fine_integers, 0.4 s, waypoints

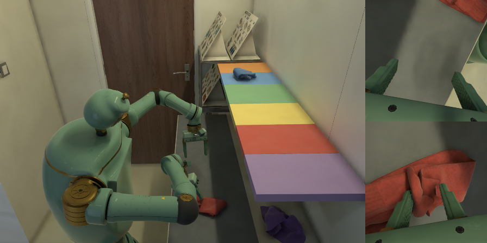R 424 52 890, 47 -4 -88, 87 -14 47, 44. L 429 260 981, 4 -24 -97, -98 -18 0, 90. Base. Camera 420 -819 1767, -4 87 -49, 100 3 -3
42419,5242,89040,20921,17940,4812,4383,42928,25990,98138,22832,-19039,2797,8961,0,0,0

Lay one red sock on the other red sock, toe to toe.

40759,5211,91622,20876,17896,4836,7007,42942,25970,98138,22833,-19041,2794,8961,-19,-21,0
